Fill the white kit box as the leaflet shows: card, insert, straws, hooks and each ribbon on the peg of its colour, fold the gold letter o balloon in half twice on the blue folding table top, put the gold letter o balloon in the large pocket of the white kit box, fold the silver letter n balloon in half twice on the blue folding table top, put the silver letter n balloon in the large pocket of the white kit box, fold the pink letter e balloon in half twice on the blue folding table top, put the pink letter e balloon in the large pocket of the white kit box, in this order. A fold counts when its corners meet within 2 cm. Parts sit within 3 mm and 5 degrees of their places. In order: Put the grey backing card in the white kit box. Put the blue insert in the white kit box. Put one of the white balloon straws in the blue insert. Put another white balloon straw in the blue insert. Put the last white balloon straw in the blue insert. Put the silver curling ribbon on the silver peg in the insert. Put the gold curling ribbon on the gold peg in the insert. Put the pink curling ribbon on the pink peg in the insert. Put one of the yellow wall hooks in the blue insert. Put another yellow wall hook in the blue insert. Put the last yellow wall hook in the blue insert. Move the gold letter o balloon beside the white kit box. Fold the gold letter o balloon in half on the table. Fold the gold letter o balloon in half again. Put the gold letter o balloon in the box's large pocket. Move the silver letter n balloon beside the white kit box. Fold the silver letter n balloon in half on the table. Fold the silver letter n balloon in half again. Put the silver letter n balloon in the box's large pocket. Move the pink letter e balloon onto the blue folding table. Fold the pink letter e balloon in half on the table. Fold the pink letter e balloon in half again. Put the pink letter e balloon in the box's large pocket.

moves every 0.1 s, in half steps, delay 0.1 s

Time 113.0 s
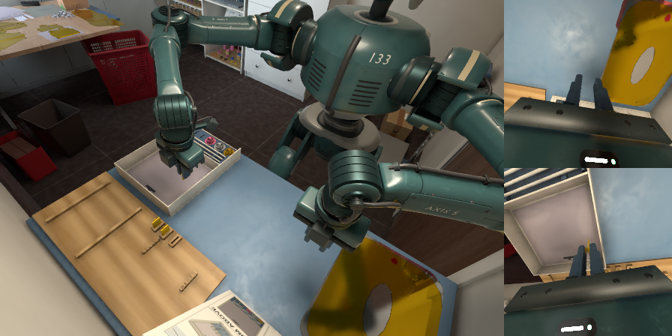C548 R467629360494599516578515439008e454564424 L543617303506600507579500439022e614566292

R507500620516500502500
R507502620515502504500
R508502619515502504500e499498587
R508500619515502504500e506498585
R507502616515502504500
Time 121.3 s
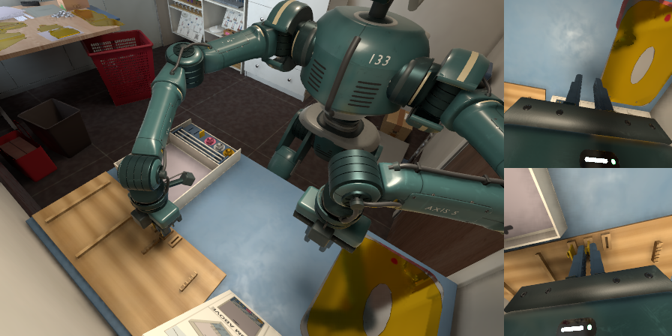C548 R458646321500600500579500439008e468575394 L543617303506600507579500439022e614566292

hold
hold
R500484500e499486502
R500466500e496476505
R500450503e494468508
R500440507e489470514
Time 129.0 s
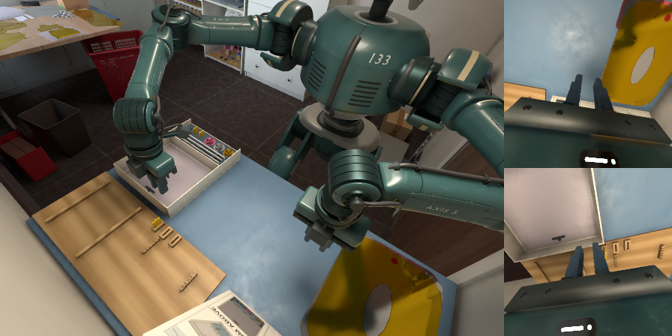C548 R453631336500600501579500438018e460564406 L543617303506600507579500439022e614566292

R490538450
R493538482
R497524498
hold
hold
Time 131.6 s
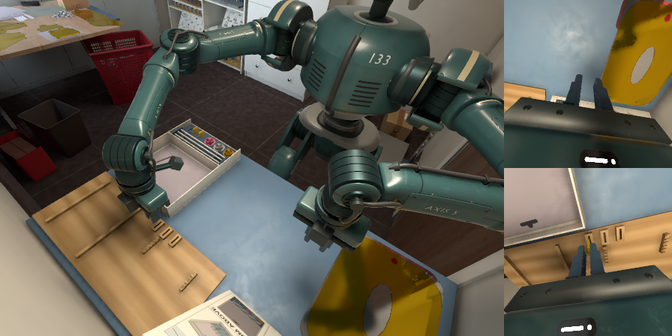C548 R452636327500600500579500439009e464567399 L542617303506600507579500439022e614566292

R506454552506500502500
R506474582510502503500
R506492608513502502500
R509500617513502502500
R511500618515502504500
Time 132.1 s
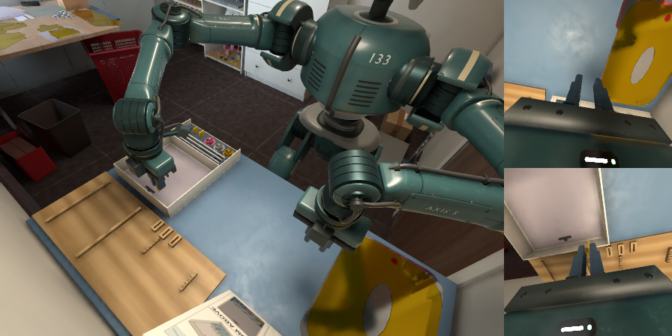C548 R454629350497600509578508438008e456560419 L542617303506600507579500439022e614566292

R511502618515502504500
R509500617515500504500
R508502619515500504500
R508500619515502504500
R511500618515502504500e506502585
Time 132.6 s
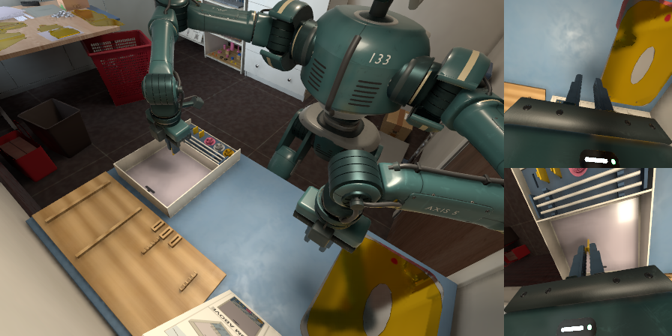C548 R456630383493597521577519439008e453560444 L543617303506600507579500439022e615566292

R509500617515502504500e512502587
R509500617515502504500
R509502614515502504500
R507516593512502504500
R506528568509500502500
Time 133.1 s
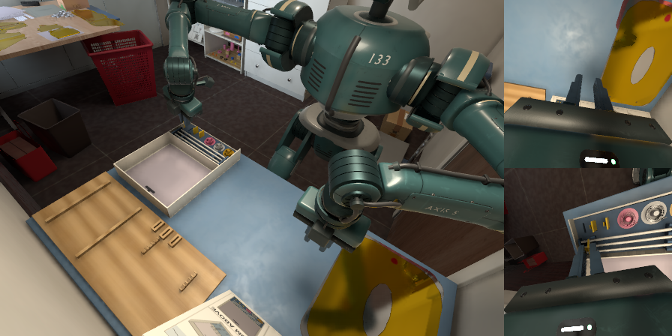C548 R459631413490594532575529440008e458564468 L543617303505600507579500439022e614566292

R503534540
R501532516503500500500
R499520504
R500508500
hold
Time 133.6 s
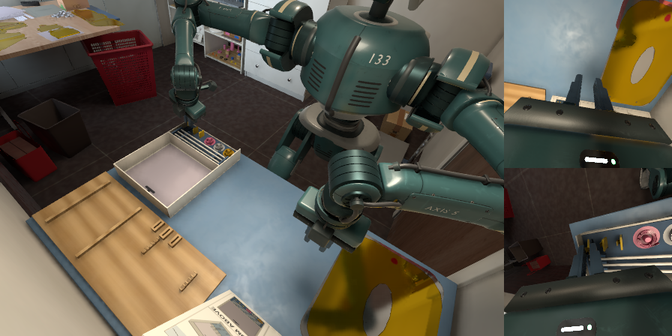C548 R460637418490593535575530441008e459567471 L543617303506600507580500439022e614566292

hold
R500506497499500502500
R499514494500502503500
R500516497
R498510499
R500506500
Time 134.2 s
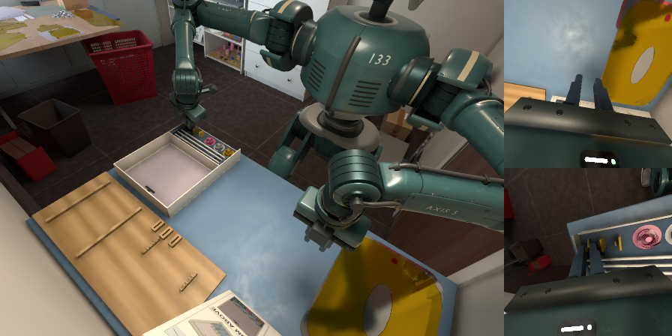C548 R460640417489593535574531441008e459567469 L543618303506600507579500439022e614566292

hold
R502502497
hold
R502502497
R501502496498500499500
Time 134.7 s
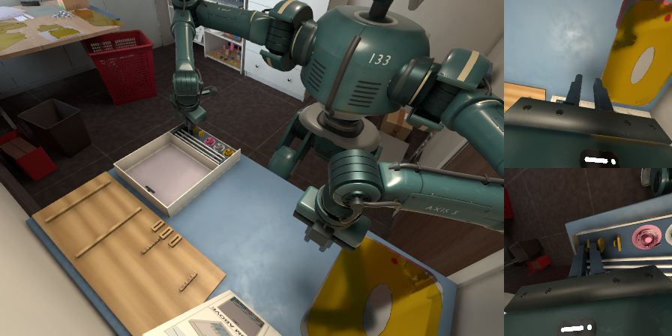C548 R460640417489593535574531441008e458567469 L542618303506600507579500439022e614566292

R498500496497500498500
R495500496492498494500
R496500499483498490500
R496502505472498487500
R498502506466496489500
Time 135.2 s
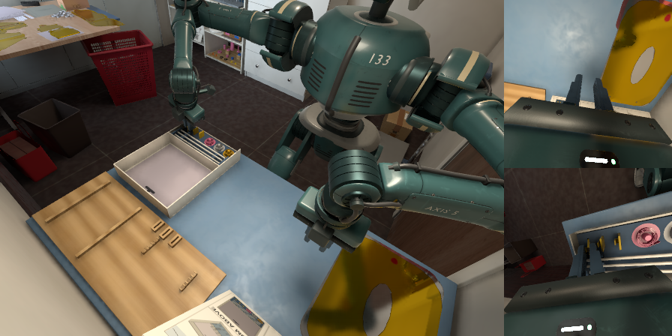C548 R459641416494596526577521439008e462569477 L543617303506600507579500439022e614566292

R498502506465496493500
R499504504471498495500
R500506503480500497500
R500508503
R499508502498500499500
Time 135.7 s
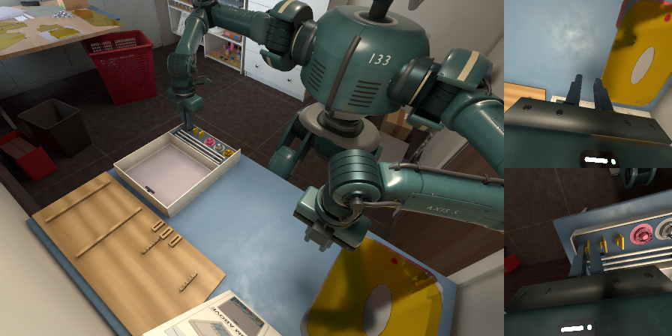C548 R459642418499600500578501438008e472573490 L543617303506600507579500439022e614566292

R500508500
R500508500
hold
hold
hold
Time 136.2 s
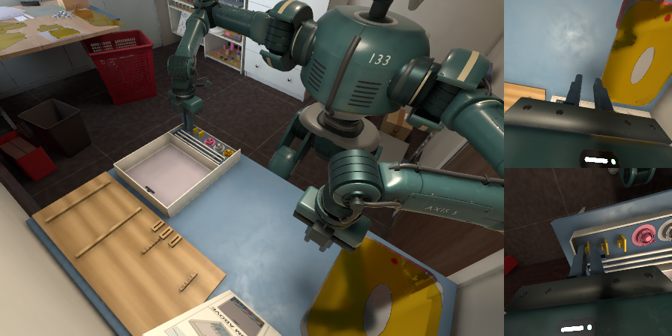C548 R459643418500600500579500438008e471573490 L543617303506600507579500439022e614566292

R500500500500500500514
R500500500500500500507
hold
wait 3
R502486501
R502468501
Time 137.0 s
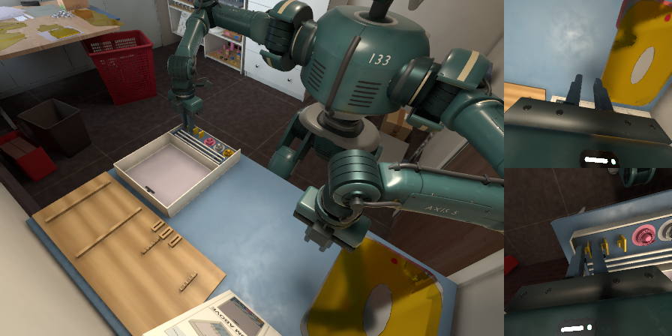C548 R459643418500600500579500438015e472573490 L543617303506600507579500439022e614566292

R500450500
R500440500
R500448500
R500464500500500500500
R500482500
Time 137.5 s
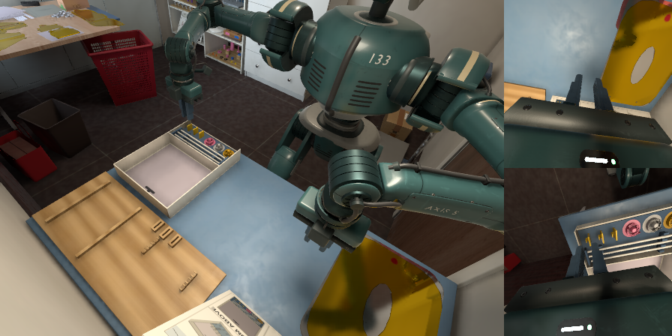C548 R459630418500600500578500438015e473573492 L543617303506600507579500439022e614566292

hold
R500500500
hold
L500498500
R500490500e500494500 L500490500e500490500
R500474500e500482500 L500474500e500476500
R500458500e500472500 L500458500e500466500
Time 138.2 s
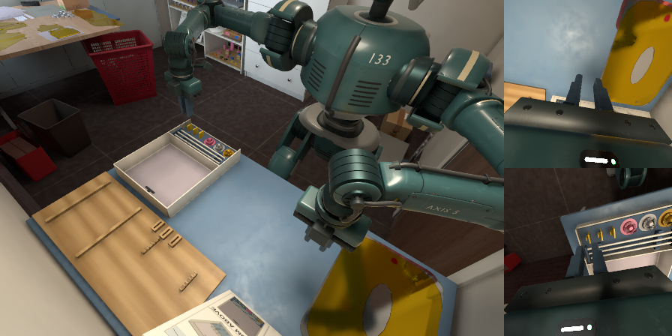C548 R459627418500600500578500438015e473571492 L542616303506600507579500439022e614563292

R500462500e500468500 L500460500e500464500
R500466500e500468500 L500466500e500466500
R500468500e500468500 L500468500e500468500
R500468500e500466500 L500470500e500468500
R500472500e500466500 L500474500e500470500
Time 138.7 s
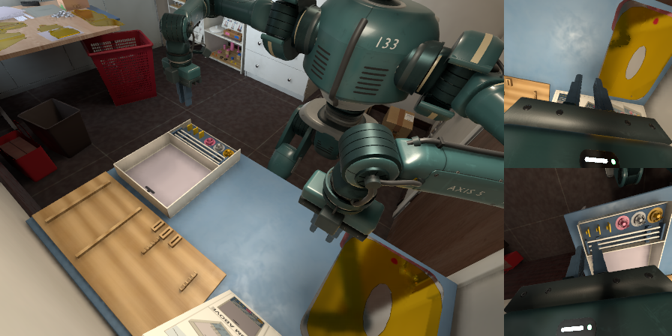C548 R459616418500600500578500438015e473562492 L543605303506600507579500439022e614553292

Re500472500 L500486500e500478500
R500496500
L500500500
hold
hold
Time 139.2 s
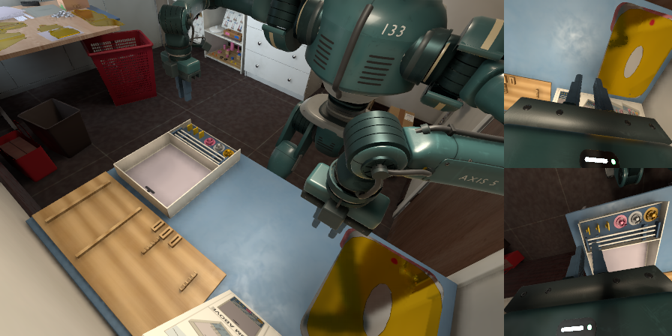C548 R459613418500600500578500438015e473559492 L543603303506600507579500439022e614551292

hold
B498497503
B494490509
R499500502 B490483515
B486476521
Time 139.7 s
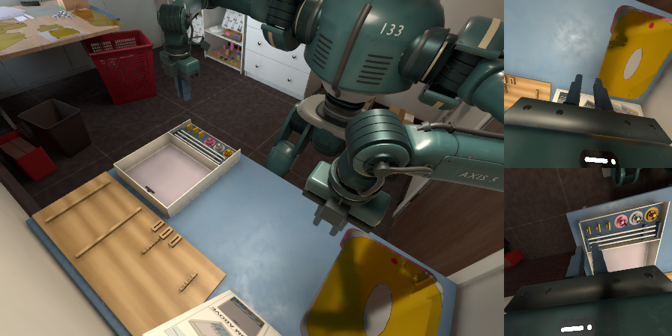C548 R457613419499600500580500440015e469559493 L544603306505600507581500441022e616551297

B483471526
B482468529
B482468529
B482469527
B484472525
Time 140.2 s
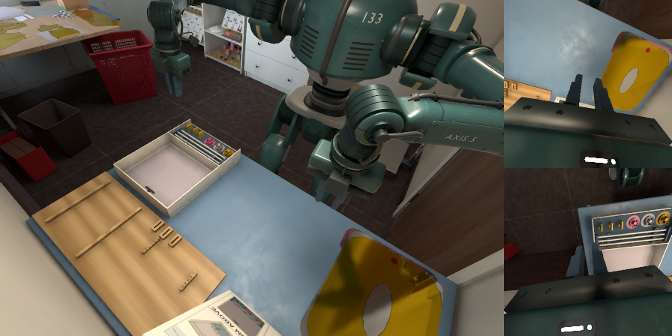C548 R449613424500600500586500449015e454559498 L547602320505600508587500450022e620551319

R500500500 B487478521
B490484515
B495492507
hold
hold
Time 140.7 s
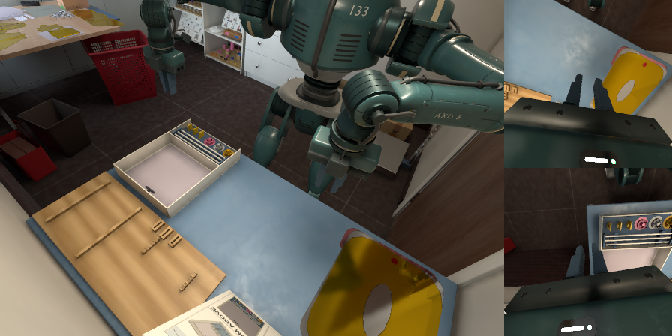C548 R446613426500600500588500453015e447559500 L548602327504600508589500454022e621551329

hold
hold
hold
hold
E502500
E516504
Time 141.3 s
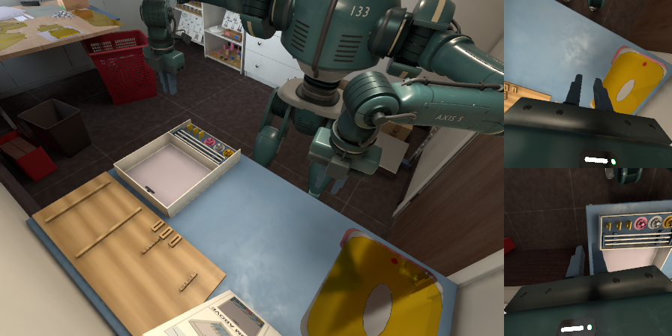C548 R446613425500600500588500453015e447559500 L549602327504600508589500454022e621551329

E536509
E549512
E543511
hold
hold
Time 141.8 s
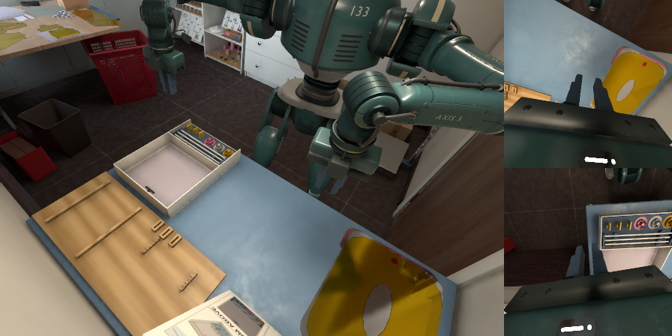C548 R446613425500600500588500453015e447559500 L549602327504600508589500454022e621551329

hold
hold
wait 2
R502500499500502500525 L502502499500500500478
R513504487501506497500 L507508489498502504500
R528508472504512495500 L516518476496504509500
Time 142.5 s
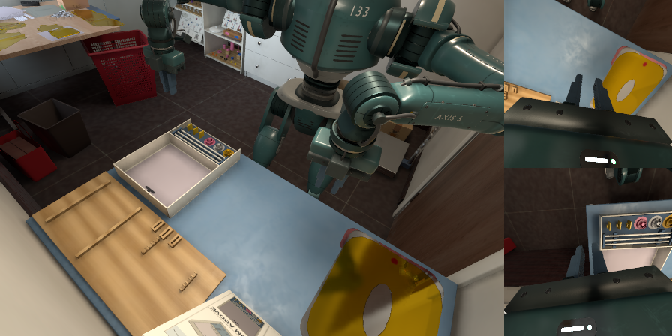C548 R446613425500600500588500452021e446558499 L549603326504600508589500454015e622551329

R551512449507524491500 L529534455495506515500
R574518428507536489500 L539548437492510521500
R587522416510542485500 L548558425488512526500
R590522412510542485500e469470369 L551560421489512528500
R592522408510544485500 L554560419487512529500e573528529
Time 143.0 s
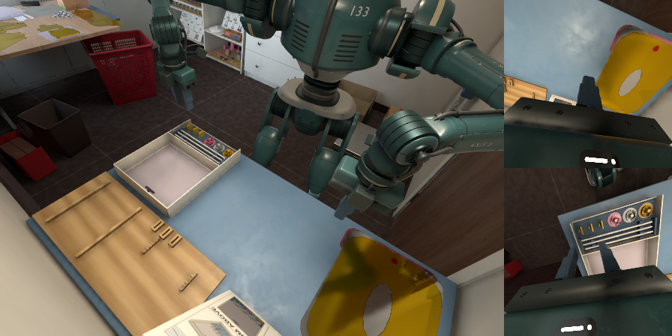C548 R464618407511599505570496429040e436551471 L558615311486599500583512446000e641559333

R592520408509546483500 L553560417487512529500e564522530
R593520410509544483500 L553558420487512529500
R592522408509544483500 L550560424489512528500
R591520406507544484500 L542564438490510522500
R590520405507544484500 L531566454491508517500
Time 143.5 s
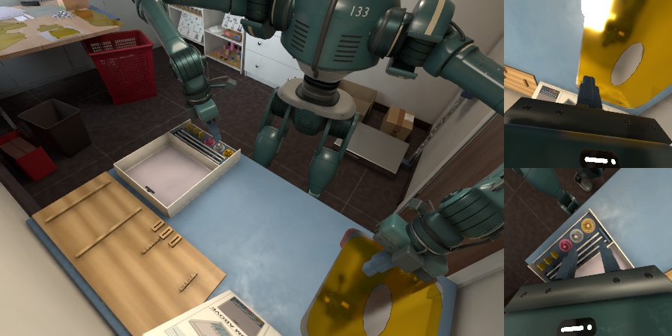C548 R489624382528596507534497406040e438550437 L573631289460591493572526435000e653567340

R592518404504544484500 L517554474494504510500
R592516404501544483500e537522418 L507538491
R589512403497544483500e540516423 L500518500
R591510399494546482500
R590510398493546483500
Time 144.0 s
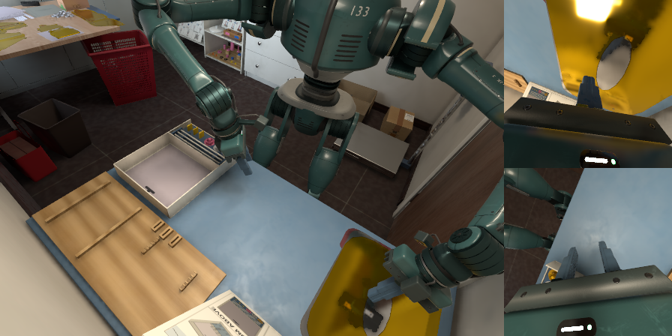C548 R515629356543590495492498400040e450556413 L576642284454588491568529433000e652571340

R589506396490546483500
R586506398490544483500 L500500500
R584506399490544483500
R586506398489546486500
R586506398489546486500
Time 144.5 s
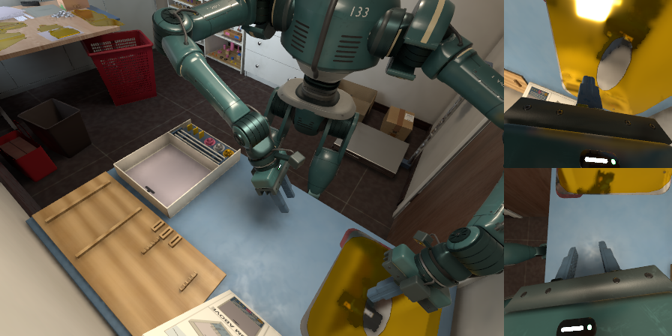C548 R539631328549581469451496413040e468561396 L576642284454588490568528433000e652571340

R585504396488546484500e597500445
R580508399490544483500
R571520412491540485500
R557534427491534489500
R534538455494520494500
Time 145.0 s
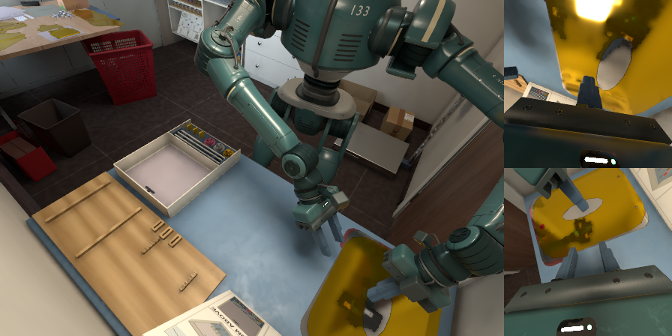C548 R562635303543571445421500439040e495567384 L576642284454588491568529433000e652571340

R511536479
R498524492
R496508498498502501500
R497500499
hold
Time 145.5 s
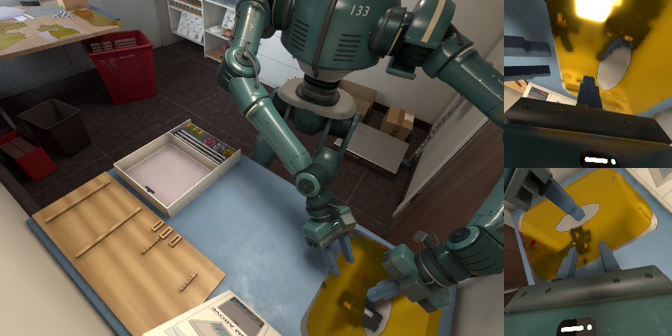C548 R565641299541570441417501444040e500572384 L576642284454588491568529433000e652571340

R499502498 L500502500
R501514495 L502514496
R505526492498498501500 L505526492500502500500
R505532492 L507532491
R503530493 L505528492
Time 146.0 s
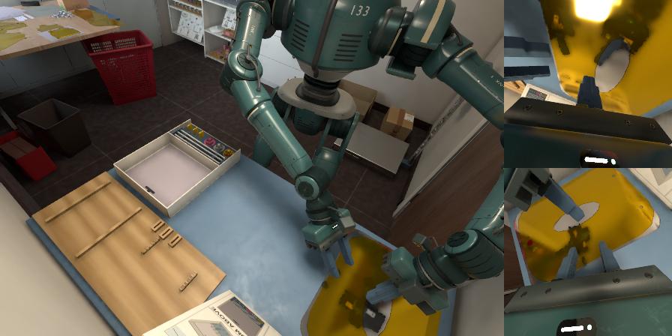C548 R565645298541569441418500443040e503576385 L577646283454588491568529432000e650573340

R502524496 L502524496
R500518500 L502518499
L500510500
R500502500
hold
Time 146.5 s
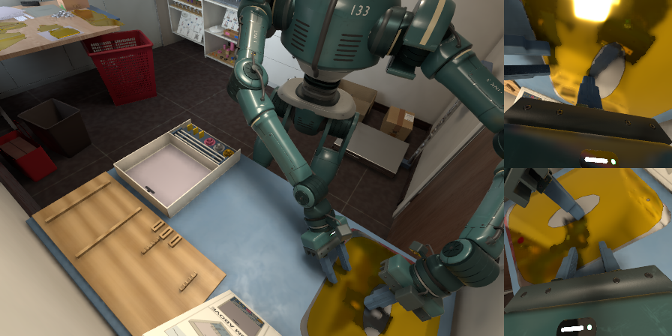C548 R565650297541569440418499443040e506579386 L577650282454588490568528432000e649575340

hold
hold
R499506498
R499508498
R500508500
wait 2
R497510502
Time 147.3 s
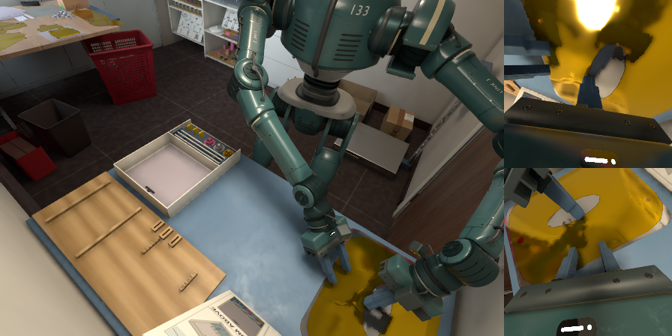C548 R565650297541569440418500443040e506580386 L577650282454588490568528432000e649575340

R494510506
R488510512e480504502 L501506502
R484510516e473506505
R481510518
R477510520
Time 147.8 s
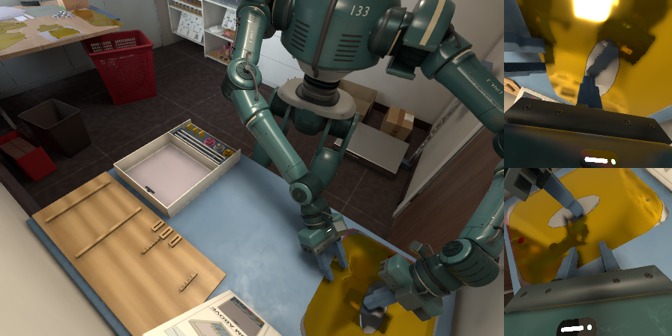C548 R563650300541568440418500443040e500580387 L577650282454588490568528432000e649575340

R477512523
R477510523 L501504502
R473510525 L501494502
R472510528 L500478500
R469512534 L501464497
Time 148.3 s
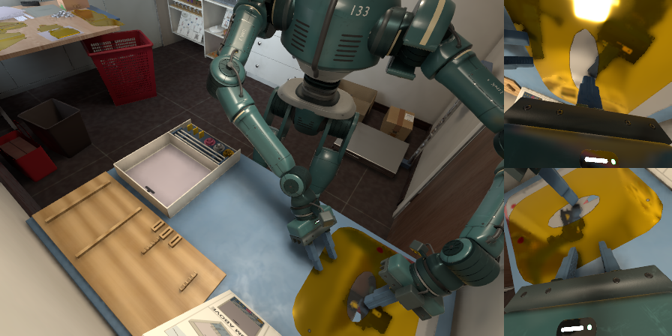C548 R557650306541568440418499443040e490580389 L577648282454588491568528432000e650574340

R463512540e449506521 L499460503500502500540
R458512543e446502523 L495466515498516497540
R455512545 L489470528495532491540e502480496
R451512547508500505500 L487482538492540486540e496482493
R452512549511500507500 L485496541492544486540e491490493
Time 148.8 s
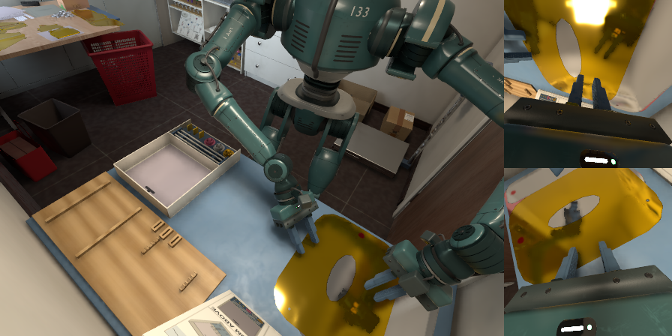C548 R547650317541569440418500443040e475580396 L575639288458591496554522419026e652569340

R454512548512502509500 L486502543492546486540
R454512548515502510500 L486502543491548485535
R454514548516500511500 L485500541491548485500
R454514548519500512500 L485500541494546485500
R452514549523500515500e480458502 L485502541494546485500
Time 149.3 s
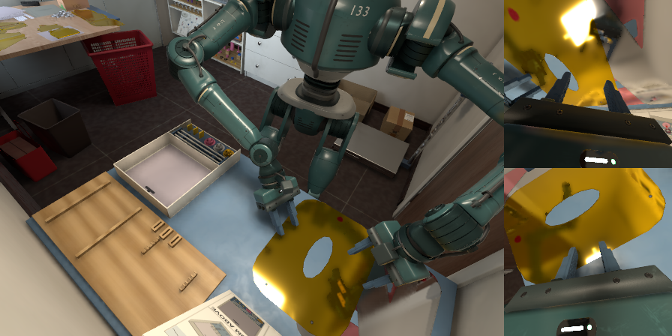C548 R535650329535579449417500444040e465573400 L571639300471596504515509401070e648568338

R452514549523500515500e486454499 L487502540492546486500
R452514549523500515500e486464504 L486500539492546486500
R451514550524500516500e487470505 L486500539491546485500
R453514551521500516500e486476508 L487500540491546485500
R453514551521502516500e488474507 L487500540492546486500
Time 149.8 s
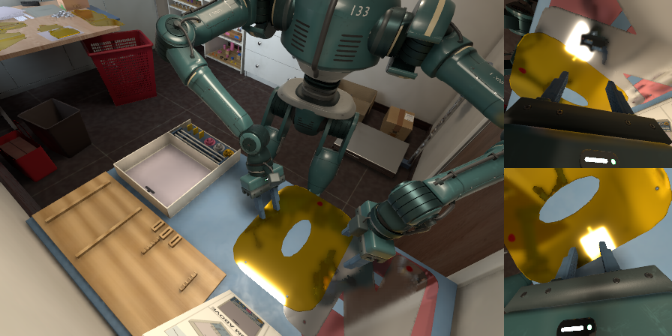C548 R523651341524590464418499443040e461563402 L568639311487599505471501404070e643567335

R453514551520500514500 L486498539492546486500
R452514549519500512500 L485500537492544486500
R451514550516500511500 L489500528494534490500
R453514551512500509500 L492500518496522493500
R453512551511500507500 L496500509498512497500
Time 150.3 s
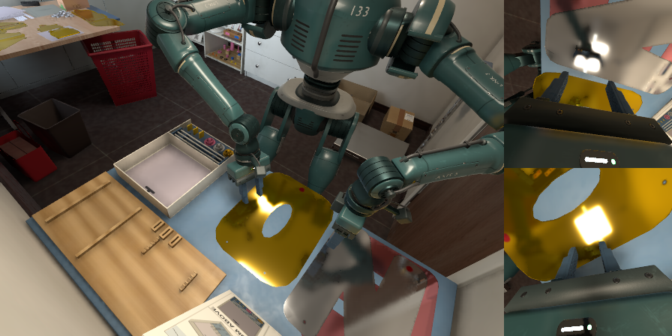C548 R512651354516596476417500444040e455557407 L565639320499600500440500420070e637567333

R454512548
R462512539
R473512530
R483512519e486514520
R490512511e490522515
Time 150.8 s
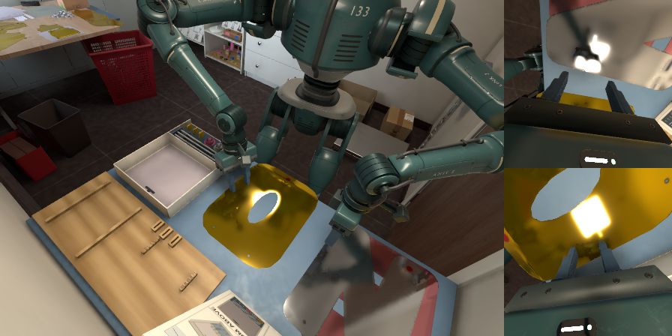C548 R504651362514597479418500443040e449557415 L565639320499600500438500421070e637567333

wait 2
R496512505
hold
R496510505 L499500503
R496498505 L495502515498500504500e503496501
R498482504 L491502531493500509500e514494504
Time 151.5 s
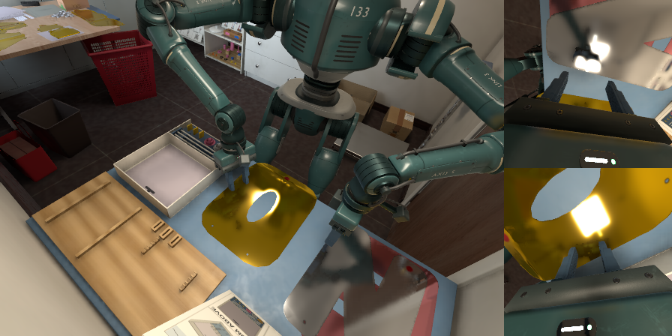C548 R504651363514597479418500443040e448558416 L565639321499600500438499421070e638567333

R500458500 L485500560489502516500
R506444506499498503530 L479502587485502525500
R527454521494492513500 L473502604482502532500
R549472539486484524500 L472500610480504533500
R566490552483478534500 L473500607480504533500
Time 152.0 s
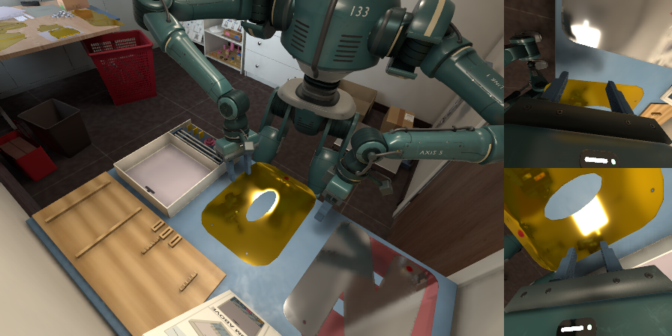C548 R507641366508597477420492440054e449551414 L559639342478597486440475424070e644571336

R574498558479476536500 L475500599482502529500
R576500557479476536500e582524412 L480498572487502522500
R569500550479478531500e596526415 L488498542492502514500e492518502
R549504536485484523500 L495500519e495514503
R526508520494492513500 Le499510503
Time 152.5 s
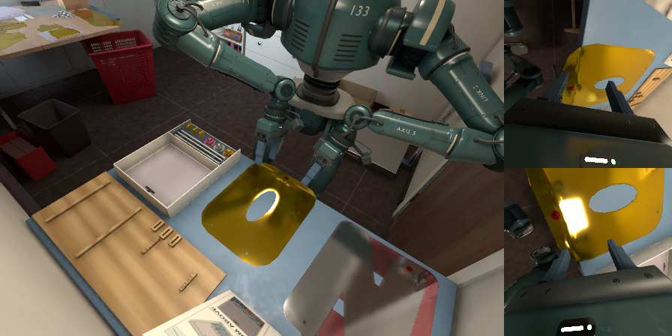C548 R527639381486589458442458430070e470557394 L554639362459588476445455430070e641580338

R510508508 L497500499500500500500
R504502502498500501500 L499500498
hold
hold
hold
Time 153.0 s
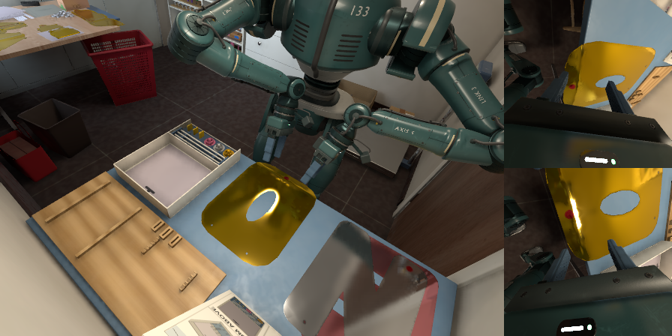C548 R529640383483588455445454430070e473559392 L554639363459588476445455430070e641581338

hold
hold
L502502499
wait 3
R499514503499498503500 L500514507498498501500
R501530506496498505500 L500530512495498503500
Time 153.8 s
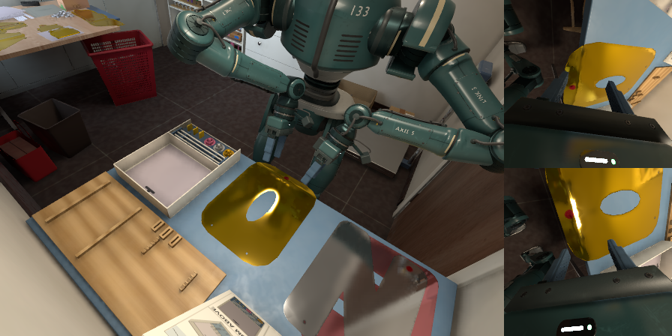C548 R529641382483588455446454430070e473560392 L554640363458588475445454430070e641582339

R502542508493500504500 L499544514494500506500
R502548503493500504500 L498552513492500507500
R495546496494500506500 L495552503493498504500
R491540489494500506500 L491544493495500503500
R488524484 L487526482496500505500
